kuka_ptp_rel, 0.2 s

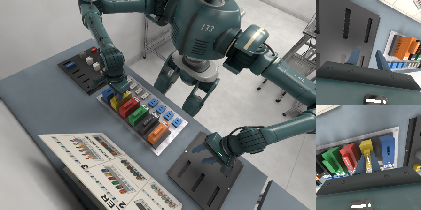R joints 94 28 -96 99 93 -85 70, 452 -84 76, 0 0 -100, 0 -100 0, 15. L joints 87 86 -95 118 -84 60 -149, 408 330 63, 26 -33 -91, 0 -94 34, 46. Torso joints 381. Base. Camera 689 271 668, -46 -29 -84, -66 74 11

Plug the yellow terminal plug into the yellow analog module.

R: PTP_REL {A1 -0.08, A2 0.09, A3 0.04, A4 0.03, A5 -0.02, A6 0.11, A7 -0.02}
R: GRIP(29.0)
L: PTP_REL {A1 -0.03, A2 -0.03, A3 -0.04, A4 -0.04, A5 -0.01, A6 -0.05, A7 -0.03}
